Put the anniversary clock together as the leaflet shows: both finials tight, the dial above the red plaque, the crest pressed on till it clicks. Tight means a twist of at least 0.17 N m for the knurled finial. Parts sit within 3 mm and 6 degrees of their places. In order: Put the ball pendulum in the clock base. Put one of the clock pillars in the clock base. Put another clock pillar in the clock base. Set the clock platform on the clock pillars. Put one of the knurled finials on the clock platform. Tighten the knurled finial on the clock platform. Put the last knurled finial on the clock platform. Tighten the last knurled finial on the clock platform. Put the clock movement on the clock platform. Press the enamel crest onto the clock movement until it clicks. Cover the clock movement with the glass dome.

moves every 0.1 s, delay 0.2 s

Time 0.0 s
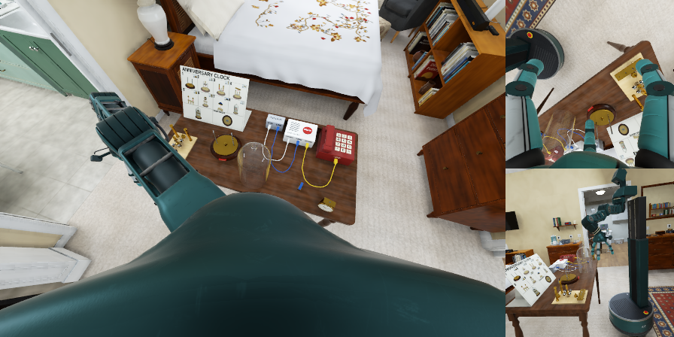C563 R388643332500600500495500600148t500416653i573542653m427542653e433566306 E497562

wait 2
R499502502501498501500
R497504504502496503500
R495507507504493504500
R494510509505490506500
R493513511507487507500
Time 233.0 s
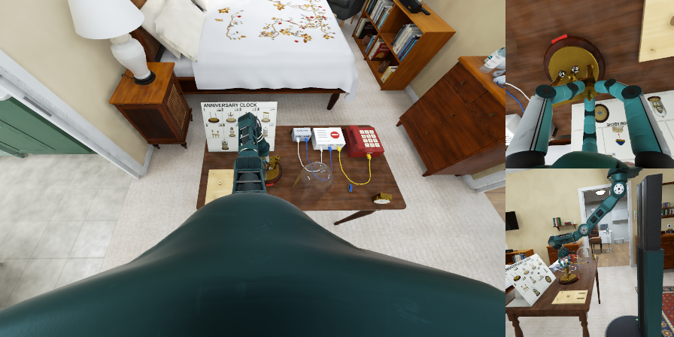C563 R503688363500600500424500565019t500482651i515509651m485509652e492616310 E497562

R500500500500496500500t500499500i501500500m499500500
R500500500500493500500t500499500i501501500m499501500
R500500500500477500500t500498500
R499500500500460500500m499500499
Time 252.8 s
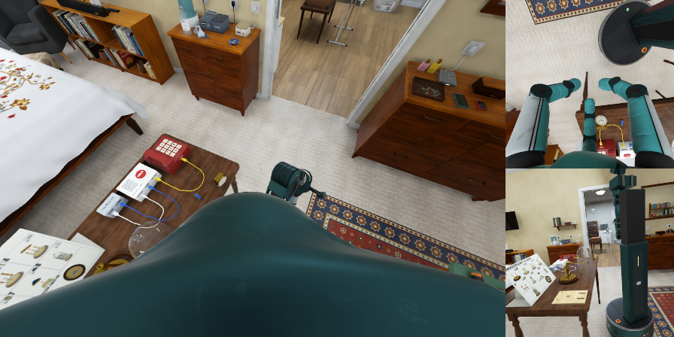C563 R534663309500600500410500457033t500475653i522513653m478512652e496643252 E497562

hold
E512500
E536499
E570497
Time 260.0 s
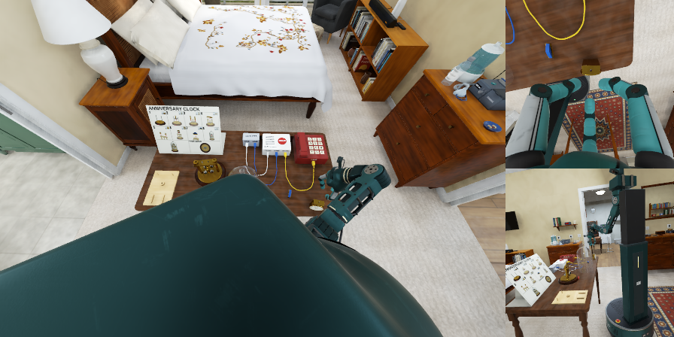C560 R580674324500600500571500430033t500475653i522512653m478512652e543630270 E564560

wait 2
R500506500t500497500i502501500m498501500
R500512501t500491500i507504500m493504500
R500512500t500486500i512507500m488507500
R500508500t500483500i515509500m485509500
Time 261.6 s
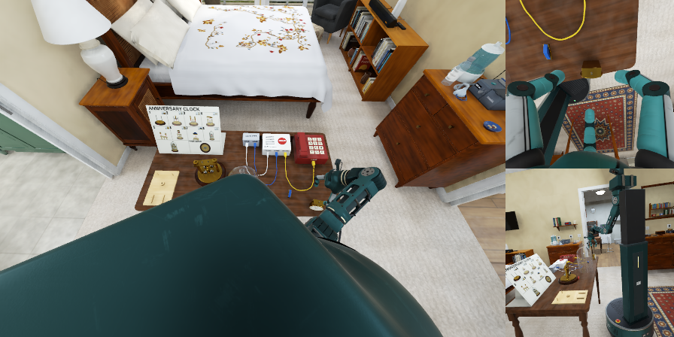C560 R580679324500600500571500430088t500448653i545526653m455526653e542630270 E564560

R500526500e499523499
R500527500e499522499
R500524500e499522500
R500517500e500522500
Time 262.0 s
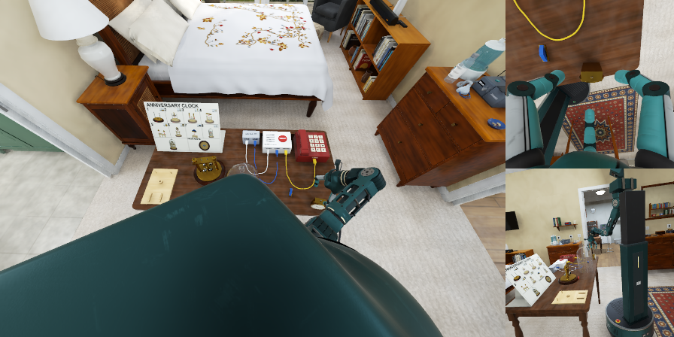C560 R580680324500600500571500430088t500448653i545526653m455526653e542630269 E564560

Re500515500
R500501500
hold
hold
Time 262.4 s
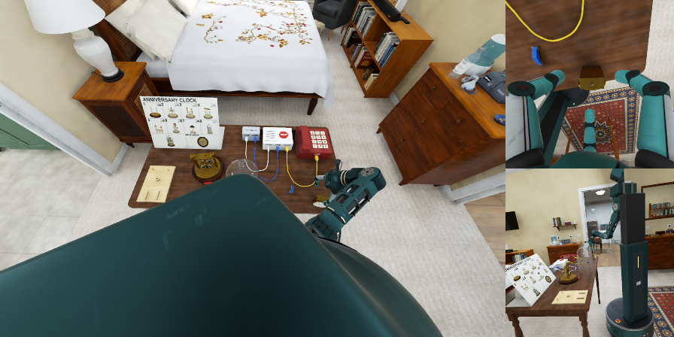C560 R580679324500600500571500430088t500448653i545526653m455526653e542630270 E564560

hold
R501510498500498500500
R502520497500496500500
R502528497500496500500
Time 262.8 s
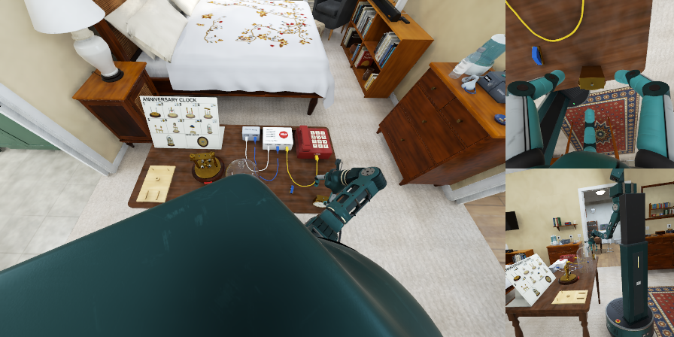C560 R580679324500600500571500430088t500448653i545526653m455526653e542630270 E564560

R502529498
R501527499
R500523499
R500516500
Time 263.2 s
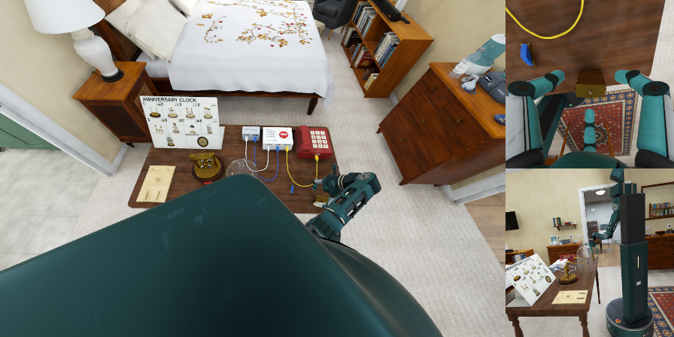C560 R580689323500600500574500433088t500448653i545526653m455526653e543630269 E564560

R501510500
R501505500
R500503500
hold
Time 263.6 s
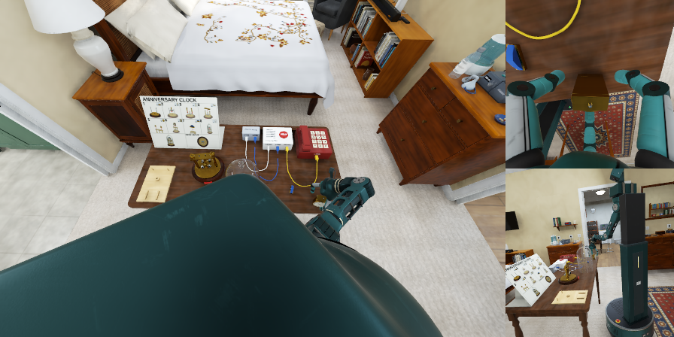C560 R580696323500600500574500433088t500448653i545526653m455526653e543629270 E564560

hold
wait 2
Rt500502500i498499500m502499500
R500500501t500508500i493496500m507496500
Rt500512500i490494500m510494500
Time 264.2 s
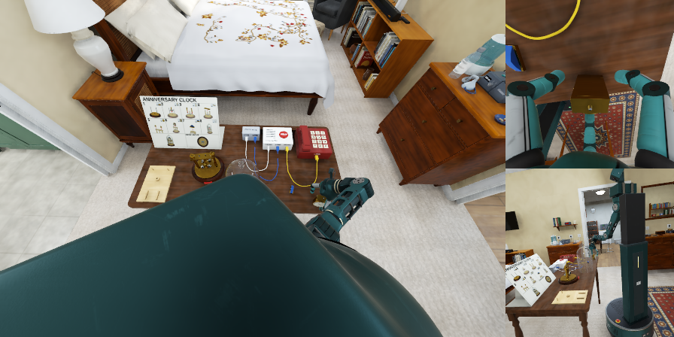C560 R580697323500600500574500433088t500448653i545526653m455526653e543629270 E564560

Rt500512500i490494500m510494500
Rt500513500i489494500m511494500
Rt500513500i489494500m511494500
Rt500513500i489494500m511494500
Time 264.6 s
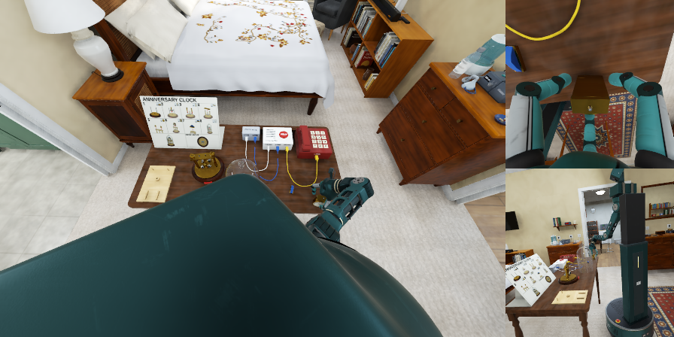C560 R580697323500600500574500433065t500460653i535520653m465520653e543629270 E564560

Rt500514500i489494500m500500499
Rt500507499i489493499m498501499
Rt500503498i497498498m507496498
Rt500504497i495498497m517490495
